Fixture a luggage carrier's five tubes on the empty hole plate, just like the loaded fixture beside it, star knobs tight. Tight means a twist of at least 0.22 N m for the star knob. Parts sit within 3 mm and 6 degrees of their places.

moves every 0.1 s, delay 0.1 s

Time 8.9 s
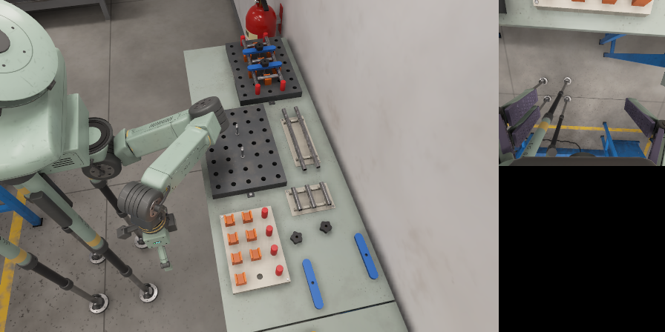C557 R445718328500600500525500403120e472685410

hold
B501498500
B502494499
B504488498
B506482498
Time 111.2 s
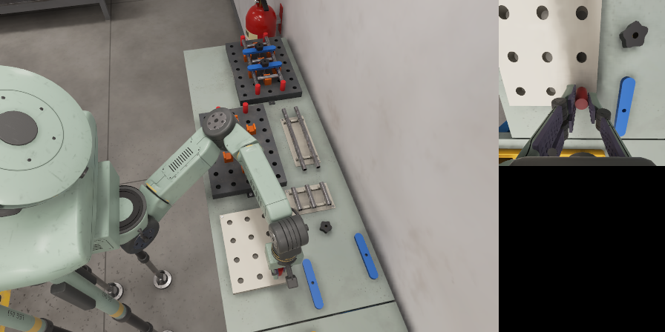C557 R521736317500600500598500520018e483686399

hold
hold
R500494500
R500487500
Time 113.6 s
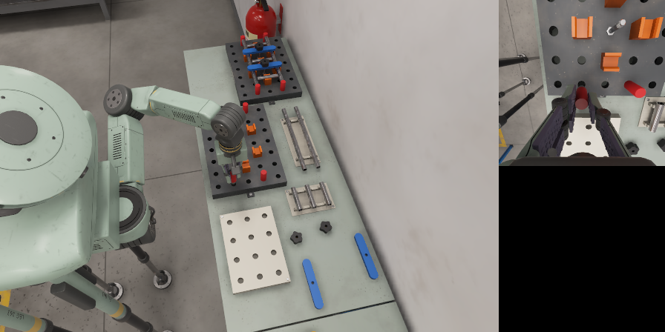C557 R487726388500600500598500520018e409689426

R500505500e496495498
Re499499500
hold
hold
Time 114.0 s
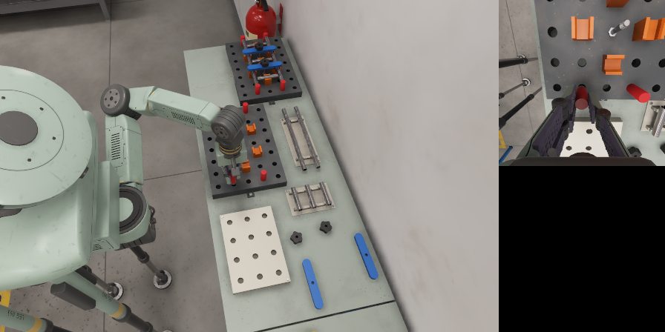C557 R487728388500600500598500520018e407688425

R500500500
R500501500
R500502500
R501504500
R501505500
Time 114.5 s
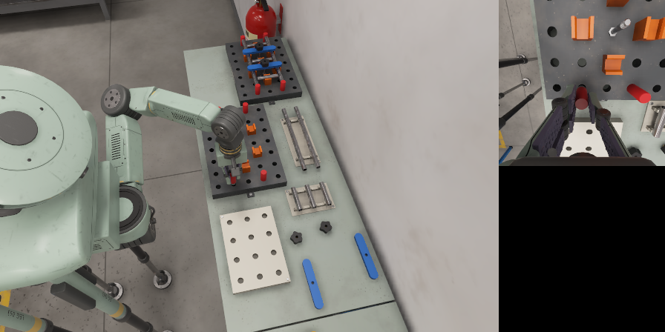C557 R487729388500600500598500520018e407688425

R500505500
R499505500
R500505500
R500505500
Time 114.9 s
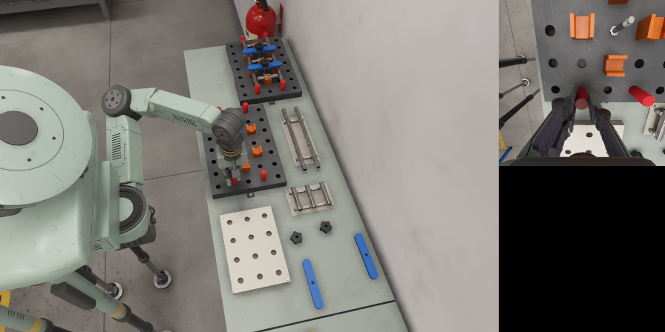C557 R487731388500600500598500520018e407689426

R500505500
R500504500
hold
hold
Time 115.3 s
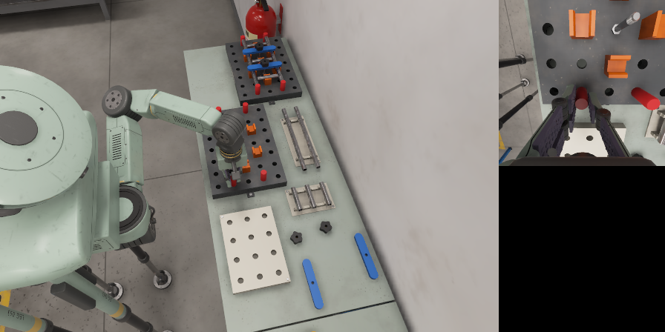C557 R487733388500600500598500520018e407690426

R500501500500500500515
hold
hold
hold
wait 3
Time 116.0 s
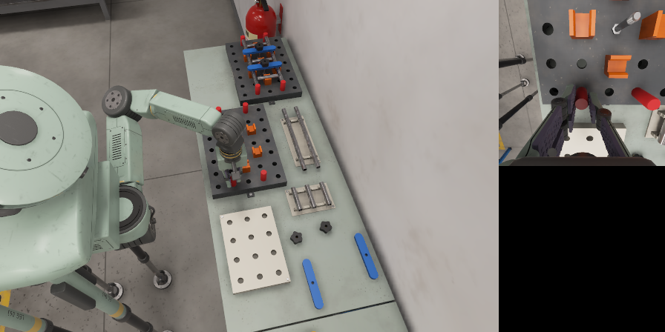C557 R487734388500600500598500520022e407690426

hold
hold
hold
R500493500
R500486501
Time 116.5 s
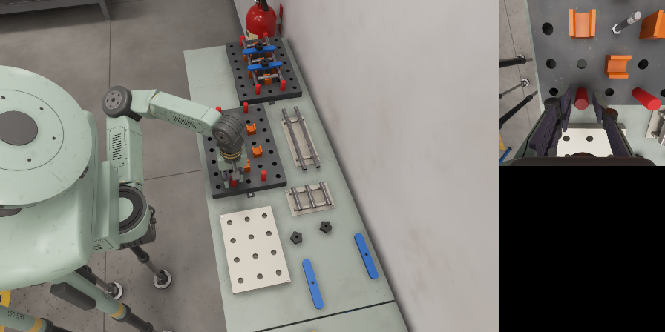C557 R487733388500600500598500520033e407690426

R503478502
R507473506
R517475516
R528482526500500500497
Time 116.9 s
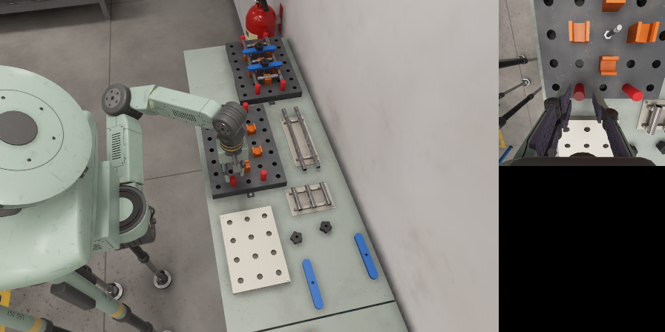C557 R490723391500600500598500520033e410686425

R536490534
R539497536
R540502538
R541506538
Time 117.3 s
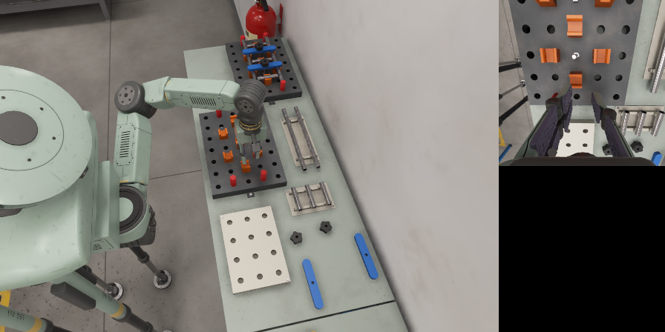C557 R503719403499600499598501520030e420685425

R540509537
R539511537
R539514537
R538517536
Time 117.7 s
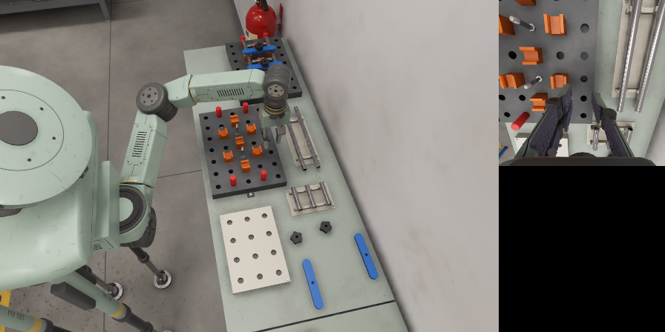C557 R521722420499600499598501520030e435687425

R535518532
R529518526
R521518520
R514517514
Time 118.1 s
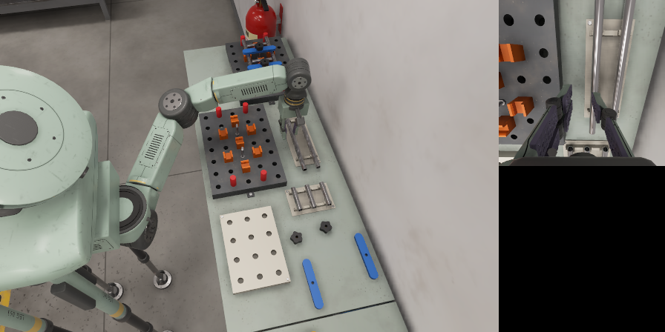C557 R537730434499600499598501520030e452692422

R508515507
R503512503
R500507500
R500503500
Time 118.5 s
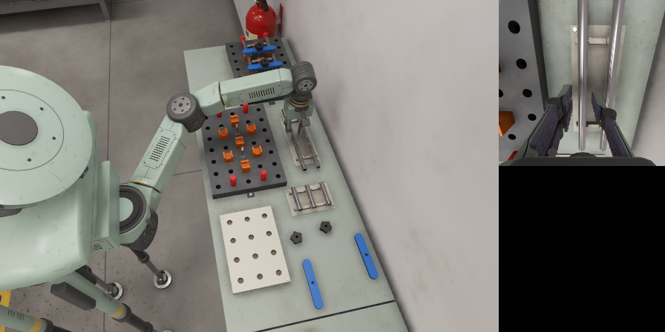C557 R540736437500600500598500520030e453695422

hold
hold
R500505500
R500511500
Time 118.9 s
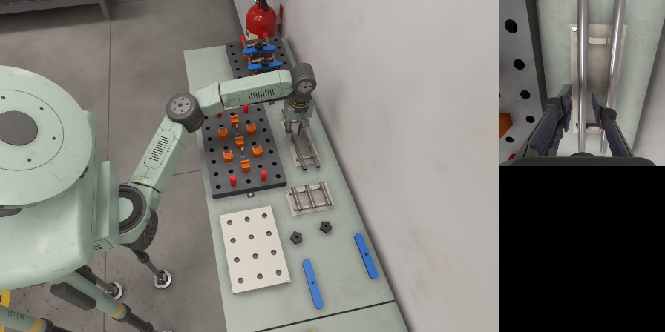C557 R540737437500600500598500520030e453695422

R501513501
R501512501
R500508500
R500505500
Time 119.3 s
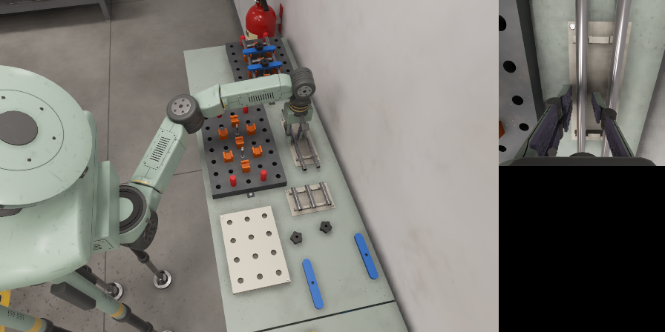C557 R540742437500600500598500520030e452698423

hold
R500501500
R500500500500500500470
hold
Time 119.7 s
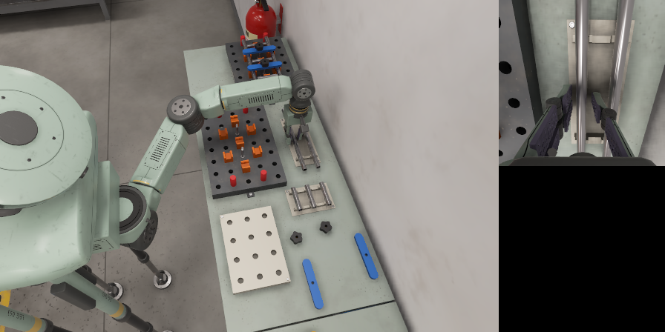C557 R540743437500600500598500520030e452698423

hold
hold
hold
hold
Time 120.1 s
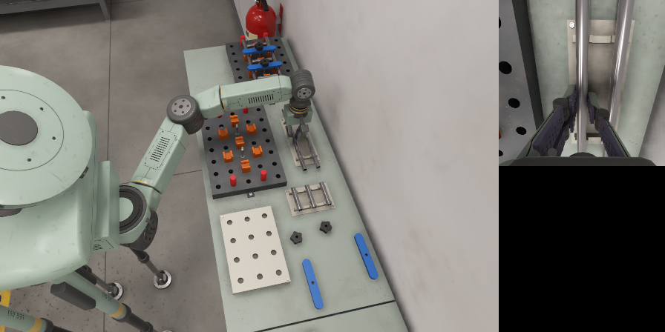C557 R540743437500600500598500520015e452698423

hold
hold
hold
hold
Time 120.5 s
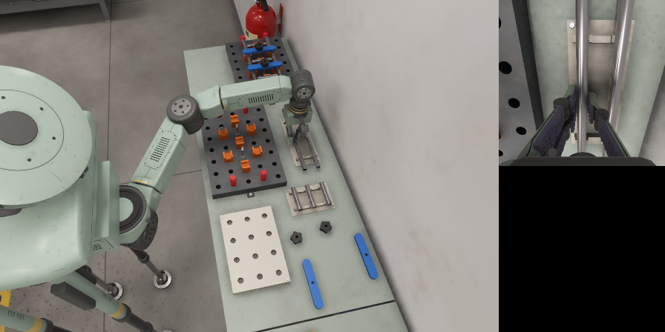C557 R540743437500600500598500520015e452698423

R500494500
R498486499
R491476498
R482468497
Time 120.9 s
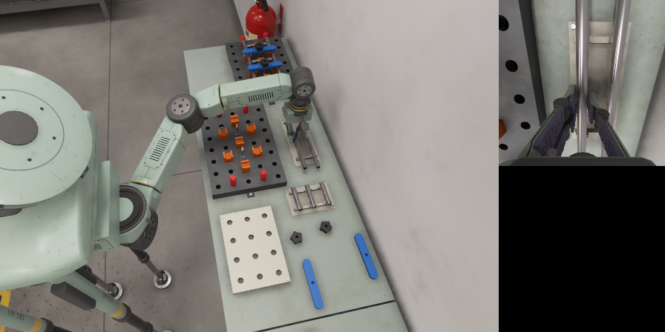C557 R539737437500600500598500520015e451695423

R470468494
R459473492
R454479491
R454485491
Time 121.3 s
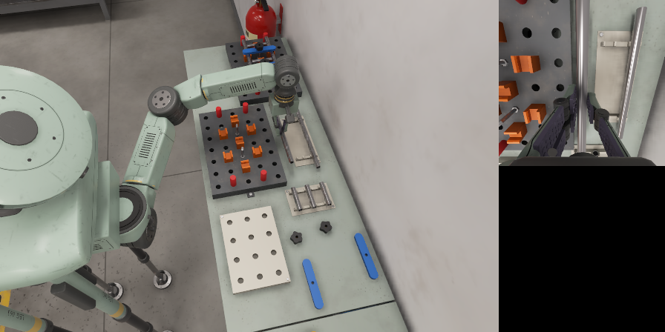C557 R525726434501600501598499520015e440690425

R460492491
R466497493
R473502495
R481506496
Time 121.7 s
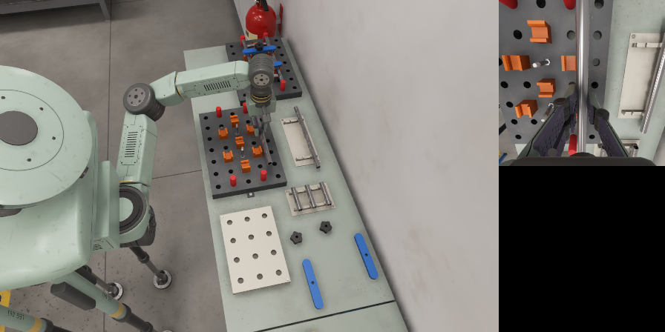C557 R507724431500600501598500520015e420689427

R490510497e487499499
R497510499e493495498
R499506500e497497499
Re499500500
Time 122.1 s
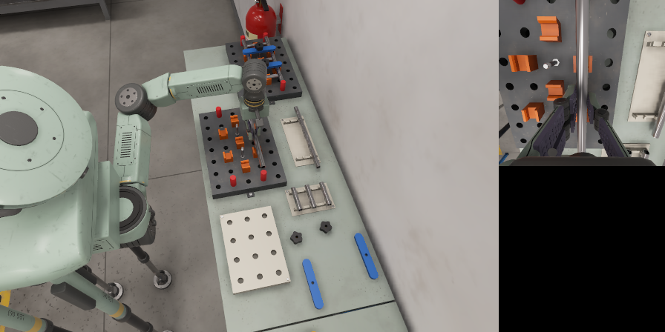C557 R504727430500600500598500520015e417689426

hold
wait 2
R501500500
R501502501
R501504501
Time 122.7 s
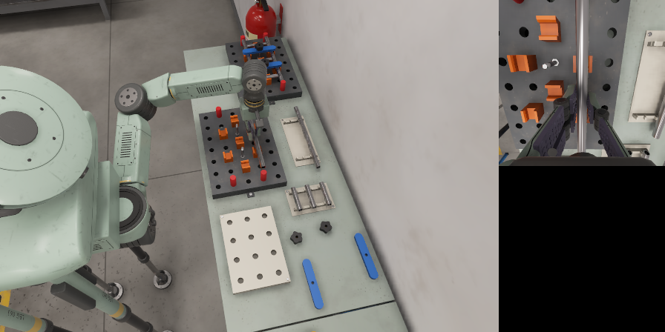C557 R504728430500600500598500520015e417689426

R500505500
R500505499
R500505500
R500505500
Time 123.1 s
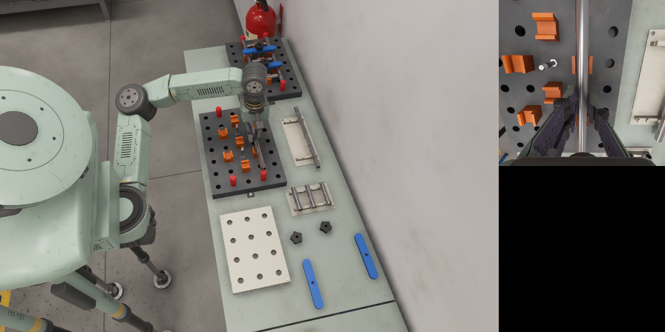C557 R505730430500600500598500520015e417690427

R500505500
R500505500
R500505500
R500505500
